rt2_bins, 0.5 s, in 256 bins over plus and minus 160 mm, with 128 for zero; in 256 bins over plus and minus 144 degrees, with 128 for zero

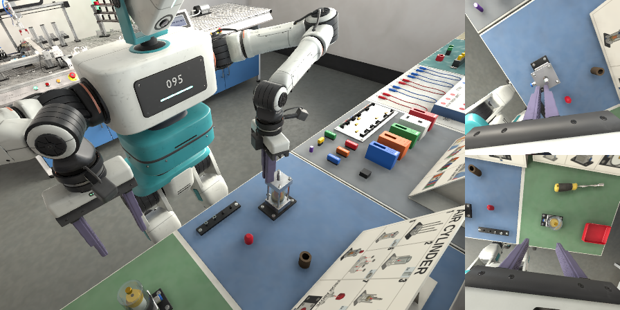R 305 -288 233, 0 0 -100, -8 -100 0, 71. L 358 115 134, 0 0 -100, 91 -42 0, 9. Base. Camera 696 -318 684, -57 51 -65, 71 70 -7

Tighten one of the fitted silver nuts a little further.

0 128 128 128 128 128 128 113 129 128 128 128 128 122 255 128 128 128
